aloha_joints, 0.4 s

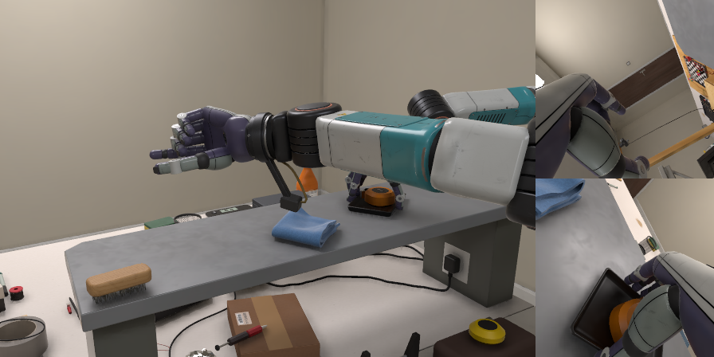R joints 101 66 -100 96 64 -65 46, 585 -395 19, -2 -10 -100, 98 -19 0, 90, tips 14 -6 123, 21 98 121, 3 99 123, -13 95 119, -28 94 103. L joints 105 11 -108 55 25 -36 4, 836 63 212, 83 54 -15, -54 84 0, 37, tips 15 -9 122, 15 -86 123, 7 -36 87, -9 -31 78, -18 -32 70. Torso joints 475. Camera 487 719 409, 27 -92 -30, -96 -28 -1
[1.839, 0.200, -1.885, 0.967, 0.444, -0.636, 0.062, 0.40, 0.015, -0.009, 0.122, 0.015, -0.086, 0.123, 0.007, -0.036, 0.087, -0.009, -0.031, 0.078, -0.018, -0.032, 0.070, 1.760, 1.161, -1.740, 1.679, 1.109, -1.128, 0.803, 0.97, 0.014, -0.006, 0.123, 0.021, 0.098, 0.121, 0.003, 0.099, 0.123, -0.013, 0.095, 0.119, -0.028, 0.094, 0.103, 0.475]

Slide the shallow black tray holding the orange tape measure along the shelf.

[1.838, 0.201, -1.885, 0.967, 0.441, -0.637, 0.063, 0.40, 0.015, -0.009, 0.122, 0.015, -0.086, 0.122, 0.007, -0.036, 0.087, -0.009, -0.031, 0.078, -0.018, -0.032, 0.071, 1.749, 1.018, -1.750, 1.574, 1.124, -1.109, 0.812, 0.81, 0.015, 0.012, 0.125, 0.021, 0.093, 0.123, 0.004, 0.090, 0.123, -0.013, 0.094, 0.119, -0.028, 0.094, 0.102, 0.476]
